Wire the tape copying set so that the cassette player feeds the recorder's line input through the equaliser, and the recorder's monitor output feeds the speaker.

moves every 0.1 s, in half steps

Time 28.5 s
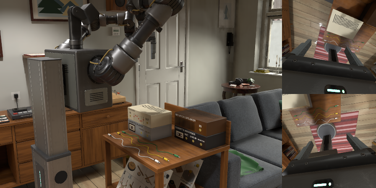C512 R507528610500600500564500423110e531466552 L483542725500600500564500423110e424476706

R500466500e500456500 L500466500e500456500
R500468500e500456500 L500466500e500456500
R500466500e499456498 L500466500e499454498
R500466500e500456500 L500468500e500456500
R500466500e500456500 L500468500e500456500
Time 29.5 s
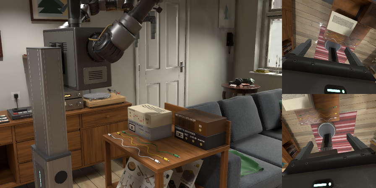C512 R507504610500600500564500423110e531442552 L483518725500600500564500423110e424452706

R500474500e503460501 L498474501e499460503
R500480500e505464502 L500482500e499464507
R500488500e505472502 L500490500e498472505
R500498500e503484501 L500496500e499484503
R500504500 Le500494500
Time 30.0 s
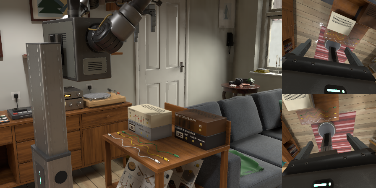C512 R507497610500600500564500423110e532434553 L483510725500600500564500423110e424444708

hold
hold
hold
R501528515503516512460e513512494 L497534499491512495460e481506516
R501548533505532524460e530528492 L492562497480524490460
R504564549508548534460e555556498 L489584496472532485460
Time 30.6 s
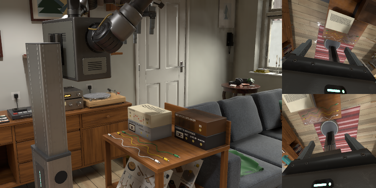C512 R506500613492600503554507416092e535436552 L482515724503600493557493418101e420446711

R506574562507560541460e572582502 L491594495472536478460
R510582562503570543460 L494596492474534475460
R512582556501572542461 L497588486478528473460
R514582551500574540500 L497582477481522474467
R516582546497574539500 L499576471485518474500
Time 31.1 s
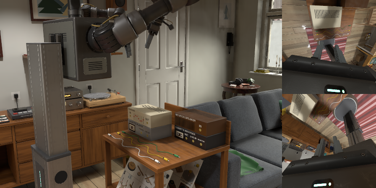C512 R509518629463591520491518402024e553460553 L481536722518593469528465411029e406465729

R518584542494574538500 L504570471487512473500
R521588543492576538500 L506570475489506474500
R525590541489576537500e528588484 L508568476490500476500
R526592539488576535500e521578483 L512566474491496478500
R527592533487576533500 L513562471492492479500
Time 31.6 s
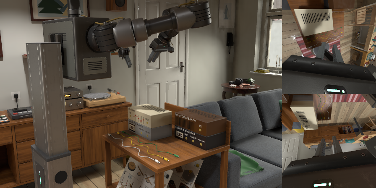C512 R515538640455579541429496430024e561484549 L483551715536584459514452413024e395482736

R531596527485576534500 L513560467492488479500
R533596522485576534500 L515556468493484481500e470550511
R534600519485578534500 L516556470493480481500e472546507
R534600515487578533500 L516556470492478484500
R534600510486576531500 L516556470493474486500
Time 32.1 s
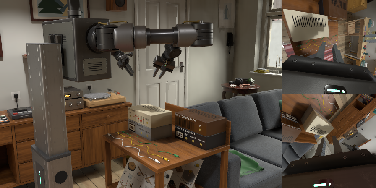C512 R524561645466574559407463493024e564505545 L487564706555574461518444419024e388495739

R534598506488576530500 L516556470491472487500
R535598503489578532500e496558487 L515556471489470487500
R537598498491578531500 L515556471490466489500
R534596492493578530500 L513556471489464492500
R534596488493578530500 L509558473488462493500
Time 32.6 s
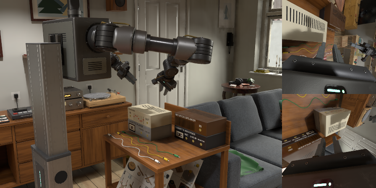C512 R533584646490573567439442554024e562521542 L491576699572564474534435432024e387509739

R535592485494578529500 L508558476488460493500
R532588484498578528500 L503558479488460495500
R531584481500578527500 L499560480487458497500
R529578477502580528500e482550500 L496562482488456499500e521560488
R528574475504580527500e481546503 L494562483488456499500e522562487
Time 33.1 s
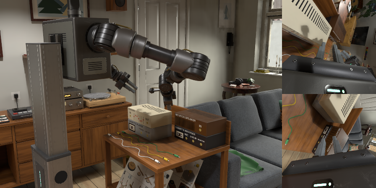C512 R541602641515575564499435576024e558536541 L492587693580560493551427454024e390525737

R527572473506578526500e479550503 L489564487487458502500
R526570472510578524500e478552504 L486568489488456503500
R524564472511578522500 L482566491489456505500
R522558472512578521500 L479566493489456505500
R517556472515580522500 L475568494490456507500
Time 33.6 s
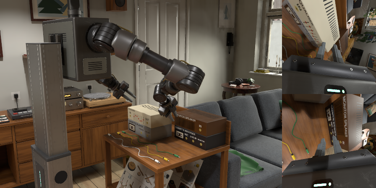C512 R548618634541577548566438542024e552550542 L488602690574564520566426490024e395543731

R517554472519580520500 L473572495492458511500
R515550472520578517500 L474570497493460512500
R513548471520580517500 L472568498491462513500e496570455
R509546473521578516500 L471568501492464515500e481578447
R507544474522578514500 L470568503495466516500
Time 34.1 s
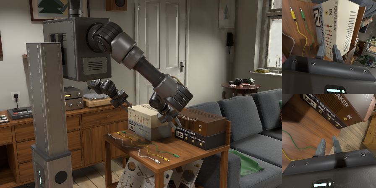C512 R552628626555579526583451474024e538569541 L480618690555574539573435521024e394562719

R506542475524578513500 L473566504495468518500
R504542476524578513500 L476562505496470520500
R502542477523578511500 L476562505494472521500
R498540479522578509500 L479560508494474521500
R496538482523578506500 L479560512495478522500
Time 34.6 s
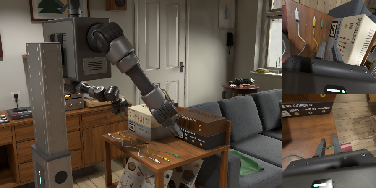C512 R553637619557582502546470416024e523582543 L473632691529584546574450544024e390580702

R491540482523580506500 L483558515496480524500
R490540485523578506500 L489554519496484524500
R488542486522580505500 L493552521495486522500
R487542486520580504500 L496550524494488523500
R483542488518578505500 L498548528494490523500
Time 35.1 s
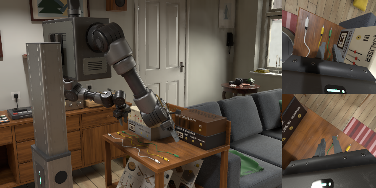C512 R550645615545587480476491403024e513588550 L470644696503590544576469557024e394588687

R480542492517578503500 L502544532494494523500
R479540494514576502500 L505542533494496521500
R482536495510564502500 L508536530495498518500
R485530496507550501500 L508528525495500513500
R490522498504526500500 L505520515497500508500
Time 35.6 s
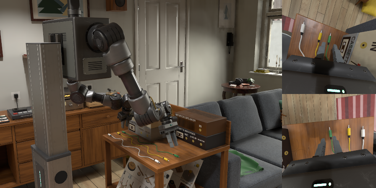C512 R545651614526591468423500436024e506590558 L472651704485591539578487561024e404590681

hold
R500512500500500500500
R500510500
hold
R500512500
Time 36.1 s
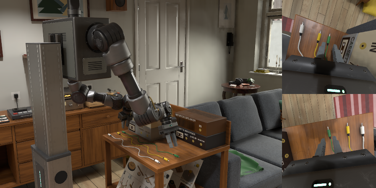C512 R545652613525591468421500439024e506590559 L472652705483591539578488562024e405590680

hold
hold
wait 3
R500516500 L500516500
R500520500 L500518500
R500520500 L500520500
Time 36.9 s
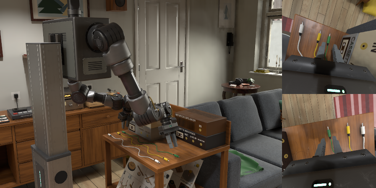C512 R545653613525591468421500438024e506590559 L472652705483591539578488561024e405590680

R500516500
hold
hold
R503528492 L496528506
R508544485 L492544511
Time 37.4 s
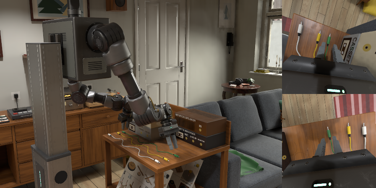C512 R545656612525591468421500439024e505590559 L471655706483591539578488562024e405590680

R512550483 L491550513
R511546486 L494546514499502498500
R506540490 L495538512
R504528494 L496528506
R502518499 L499518503
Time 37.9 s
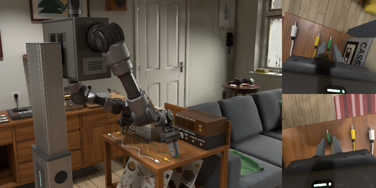C512 R547663610525591468421500438024e504591559 L470662708484591539578488561024e405591678

R502514499
hold
R500512500502500499476 L500512500500500500476
hold
hold
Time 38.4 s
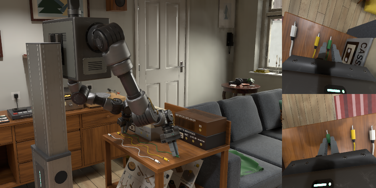C512 R547663610525591468421501438011e504591559 L470662708484591539578488561012e405591678

hold
hold
hold
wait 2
R489484510499494498500 L499488498503506501500
R478458524500484496500 L496468497504516500500
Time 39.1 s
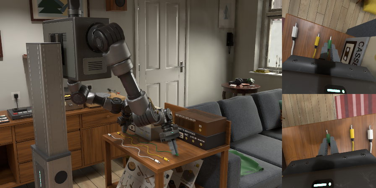C512 R546659611527591469423501436010e504591558 L470659708485590540580487558011e404591679

R462452541505468491500 L487466502505534502500
R449464554508452489500 L478480506508548503500
R441480558508446489500 L475492512510556502500
R442494560509444491500 L476500514507558501500
R442504560513444494500 L480502514504560500500
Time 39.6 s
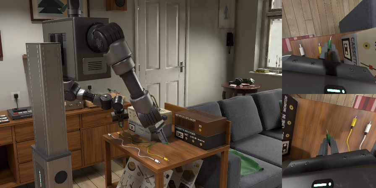C512 R534650624544589489454511412010e509589553 L465652710503587549597486520011e388587690

R443508557513444496500 L484500512504558498500e431476541
R441512556514446497500e524488499 L484494512502558499500e432472538
R441516556513446498500 L484490512500558500500e434474528
R442518555512446501500 L486486513498560501500
R441522553513446503500 L488480512498558501500
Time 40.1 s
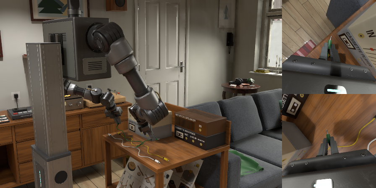C512 R517650640542587525507524403010e516586554 L461647714530586540591486462011e371581698

R442524551513446505500 L491472513496560502500e460466533
R444524550512448507500 L495466512495558504500e479460544
R449528550509450509500 L500460513495558507500e499454552
R457532548509454509500 L503458514494554510500e516454555
R474534542506464508500 L509470518495540509500
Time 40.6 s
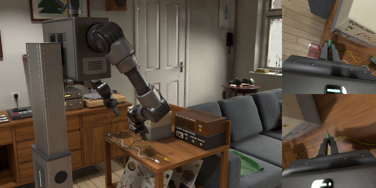C512 R504655653521586547546534418010e518584558 L460634717541589518561487422011e366570710

R491534531503478505500 L515488517497524508500
R502524517501490502500 L513502509498512505500
hold
hold
hold
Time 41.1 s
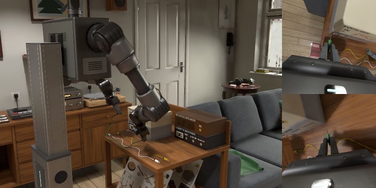C512 R504657656516586549551535422010e518584561 L462632719540591513555488417011e371568714

hold
L501512502
hold
hold
hold
R491512513 L508516489
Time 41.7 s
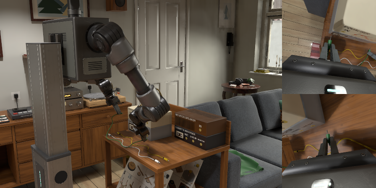C512 R504657656516586549551535421010e518584561 L462632719540591513555488417011e371568714

R483514528501498502500 L518522478
R478514542 L527528469
R477514549 L533528468500502500500
R486514545e484496546 L533526477
R500512536 L530520489
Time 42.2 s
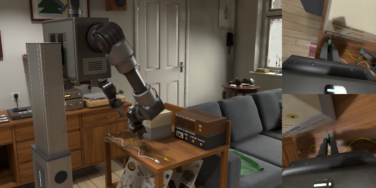C512 R499658667515585550551536422010e513584571 L469635712540591513554488417011e377572710

R509512522 L524516499
R512512514 L520512504
R513512509 L514512506
R513510509 L513510509
R513510509 L514510511
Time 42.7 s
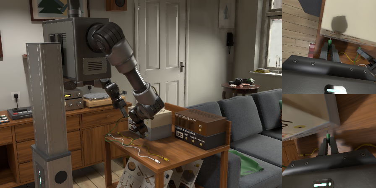C512 R502658671515585550551536422010e512583575 L474636713540591513554488417011e382573710

R516512510 L514512511
R517512512 L517512512
R520512513 L520512513
R520512513 L520512514
R520512514502500499500 L523510515
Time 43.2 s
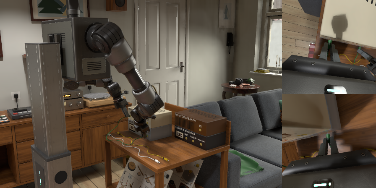C512 R504658672515586549552536422010e512582577 L476636715539591513554488417011e386573710

R520512513
R513512509
R506512504 L506512504
R499512498 L502512499
L501512497
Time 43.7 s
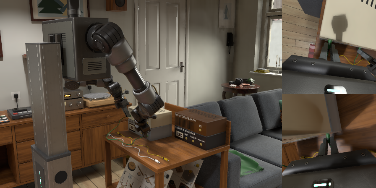C512 R505658673515586550552536422010e513582576 L477636716539591513554488417011e386573710

R499512498500500500500
hold
hold
R500512500500500500514 L502512499499500498514
R502512499 L504512500
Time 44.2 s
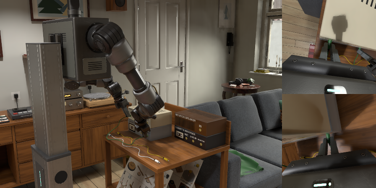C512 R505658673515585550552536422010e513582576 L477636716540591513555488417011e386573710

hold
R501508497 L499508498
R495490485500504500500e513498485 L482492491501498497500
R491470469498510501500 L467478483502492495500
R499458452496526500500 L456480468504476489500
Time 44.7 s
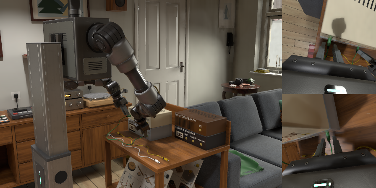C512 R505653670516586549549536421024e515582573 L475632715542590514556487418025e382572710

R509458442491542500500 L454492460506462486500
R520470437490550498500 L460504459506452486500e443526461
R526484436490554498500 L472512465505448488500e464524462
R533498435488556499500 L483518470505448493500
R534504432488554499500 L487518473505448496500
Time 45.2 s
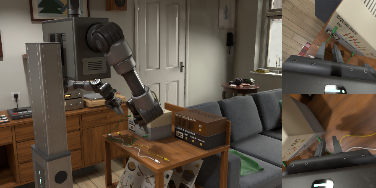C512 R510643654534589530510528405024e510587563 L466630705540584537583483447025e370578702

R534508428489554501500 L489518472501446497500
R534512423489554501500 L489516474499446498500
R533516422489554501500 L494516474497446499500
R532518420489554501500 L498516474497446499500
R531520418487554502500 L500516473496448500500
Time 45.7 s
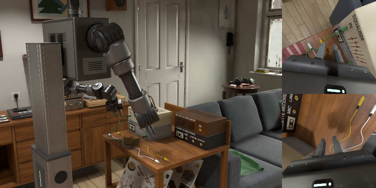C512 R518643634541591503464520409024e506591555 L463632698519584550598482494025e381582699

R532524415488554503500 L502516477493448499500
R533526413488552503500 L502516477490446498500
R529530410490550503500 L505518478490448498500
R528534413491546504500 L506520481490452498500
R528538421491540504500 L508524485492456497500
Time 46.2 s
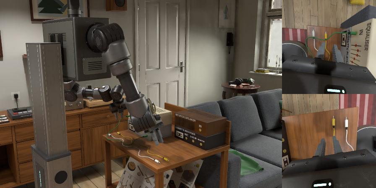C512 R526647611533592477426510434024e502593546 L464633692496589546589482541025e391589687

R519540444493528504500 L505528493494470496500
R511536468496516502500 L503528501496484497500
R505524488 L499524503
hold
L500512500500500500500
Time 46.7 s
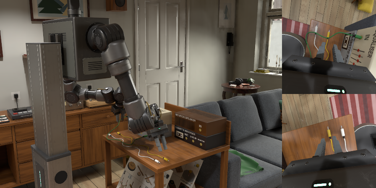C512 R529652602527591470417506445024e501594543 L465636692491590543582482555025e394590684

hold
hold
hold
hold
R499514498 L503518492
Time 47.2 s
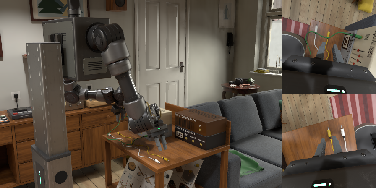C512 R529652602527591470417506445024e501593543 L465636691491590542581482555025e394590684

R501518497 L505524484
R502522495499500498500 L505536491
R504524494 L500544504
R504524494 L496550515
R502524495 L495550518500500500500
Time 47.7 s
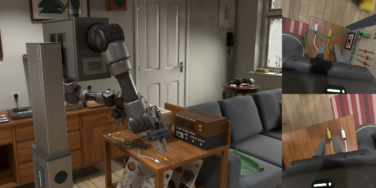C512 R530655601528591469417507445024e501593543 L465644692491590543582482555025e394590683

R502524495 L494550519
R505526496 L494548519
R506526495 L493546521
R505526496 L492544524
R504526494 L490544525
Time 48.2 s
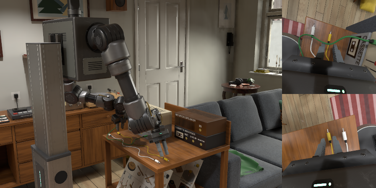C512 R531658600528591469417507445024e501593542 L464653697490590543581482555025e393591683

R504526494 L489544523500500500500
R504528494 L489544523
R505528496 L493542521
R503524496 L495536516
R504520498 L496530511
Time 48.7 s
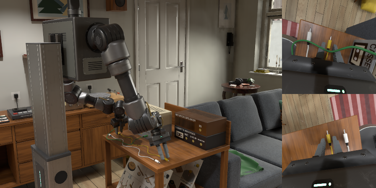C512 R532662598528591469417507445024e500594542 L461661703490590542581483555025e392591682

L498522505
hold
hold
R500512500502500499476 L500512500500500500475
L500512500
hold
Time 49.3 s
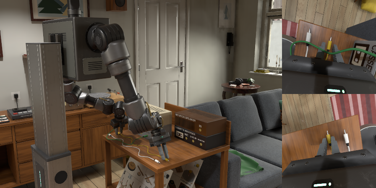C512 R532662598528591470417508445011e500594542 L461662703490590542581483555025e392591682

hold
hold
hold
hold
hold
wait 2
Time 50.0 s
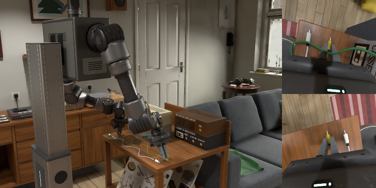C512 R532662598528591470417508445010e500594542 L461662703490590542581483555011e392591682

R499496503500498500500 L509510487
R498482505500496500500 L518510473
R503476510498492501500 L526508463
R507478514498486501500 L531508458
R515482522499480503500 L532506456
